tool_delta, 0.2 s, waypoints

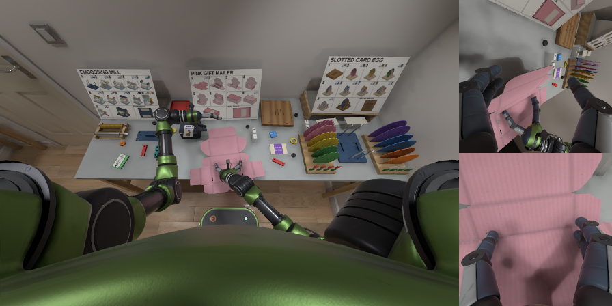R -7 823 322, 1 67 74, 100 -7 5, 125, tips 0 -72 146, 12 70 147, -12 71 146. L -99 676 502, 69 69 20, 71 -71 0, 106, tips 0 62 145, 12 -61 146, -12 -60 147. Base. Head 0 64. Camera 846, 0 90 43, 100 0 0

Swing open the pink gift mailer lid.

R512500514500503500501t500500500i500500500m500500500 L500500500t500499500i500500500m500500500 B500500500 E500500
